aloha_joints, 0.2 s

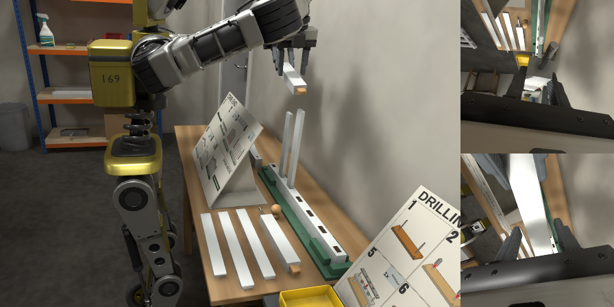R joints 120 32 -95 94 -65 91 159, 440 -95 415, 8 12 -99, 99 -11 6, 56. L joints 86 24 -56 92 -80 87 151, 449 -14 416, 1 -61 -79, 99 -12 10, 36. Torso joints 480. Base. Camera 43 -1019 588, 22 88 -41, 98 -21 5
[1.495, 0.417, -0.977, 1.607, -1.389, 1.521, 2.631, 0.32, 2.093, 0.558, -1.661, 1.639, -1.130, 1.585, 2.776, 0.51, 0.480, 0.000, 0.000, 0.000]

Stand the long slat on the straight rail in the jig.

[1.476, 0.479, -0.958, 1.643, -1.372, 1.531, 2.604, 0.23, 2.116, 0.598, -1.642, 1.646, -1.102, 1.619, 2.760, 0.51, 0.480, 0.000, 0.000, 0.000]
